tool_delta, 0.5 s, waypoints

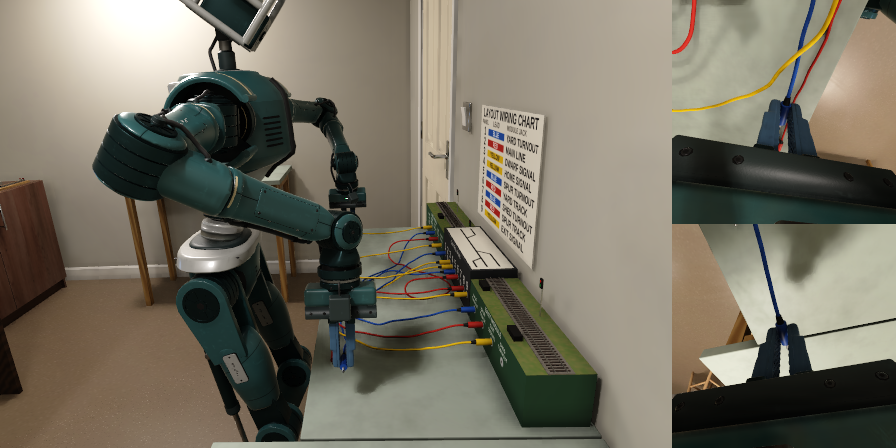R -11 421 625, -1 99 -17, 100 0 -4, 11. L 19 422 1329, 1 98 17, -100 1 5, 11. Base. Camera 508, -2 30 95, 100 5 0

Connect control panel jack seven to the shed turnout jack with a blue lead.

R487502318500500500489 L475473316500500500489 B500500500
